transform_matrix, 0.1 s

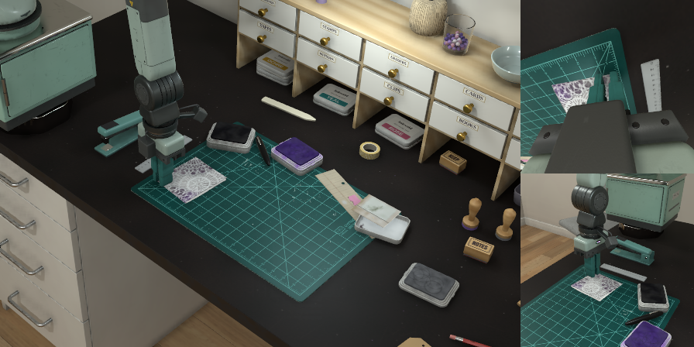R 404 32 16, -1 1 -100, -99 11 1, 10. Camera 1435 -907 1180, -49 60 -64, 75 66 4
matrix: -0.115 -0.993 -0.006 0.404 -0.993 0.115 0.007 0.032 -0.006 0.007 -1.000 0.016; gripper: 0.010

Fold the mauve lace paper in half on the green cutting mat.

matrix: -0.115 -0.993 0.004 0.409 -0.993 0.115 0.000 0.031 0.000 -0.004 -1.000 0.009; gripper: 0.016
